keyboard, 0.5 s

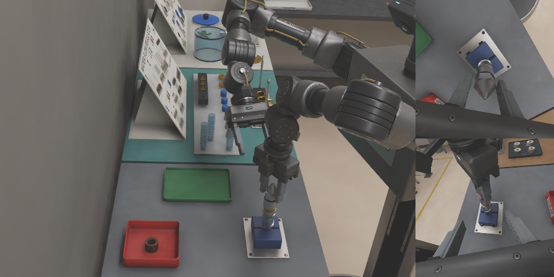R 166 825 1189, 24 59 -77, -95 0 -30, 70. L 202 879 1074, 0 100 0, 65 0 -76, 43. Camera 1900, 3 56 83, 100 -5 0

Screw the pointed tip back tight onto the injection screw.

L> q37 x40
